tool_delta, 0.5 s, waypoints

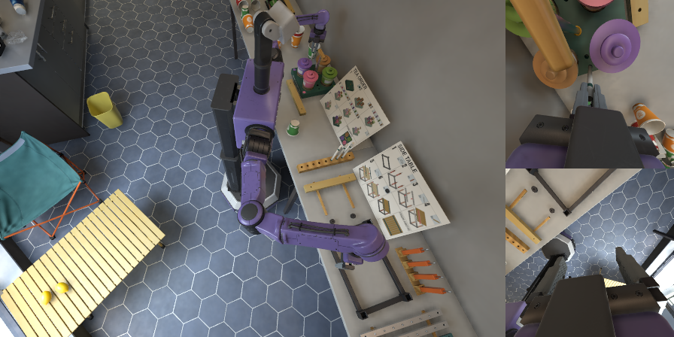R 297 832 70, 0 100 0, -17 0 -99, 94. L 401 1074 1341, 1 100 0, -96 1 27, 11. Base. Camera 1264, 0 91 41, 100 0 0

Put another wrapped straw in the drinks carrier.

R500500500 L500500500500500500512 B500500500
